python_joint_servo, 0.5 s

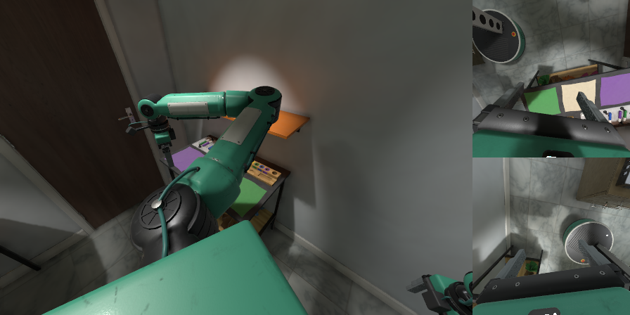R joints 57 22 -65 96 -119 102 111, 571 -63 202, 0 1 -100, -73 -68 -1, 110. L joints 104 32 79 117 78 87 30, 80 684 396, 0 0 -100, 0 100 0, 110. Torso joints 755. Base. Head 63 36. Camera 95 80 781, 36 72 -59, 89 -45 0
right.servo_j([0.999, 0.390, -1.132, 1.682, -2.078, 1.783, 1.937])
right.gripper.move(0.110)
left.servo_j([1.821, 0.564, 1.383, 2.039, 1.359, 1.524, 0.524])
left.gripper.move(0.110)
torso.move(0.755)
base.move(0.000, 0.000, 0.000)
head.move(1.107, 0.632)

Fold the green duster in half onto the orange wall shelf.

right.servo_j([0.933, 0.413, -1.115, 1.699, -2.134, 1.773, 2.388])
left.servo_j([1.820, 0.564, 1.384, 2.039, 1.360, 1.523, 0.524])
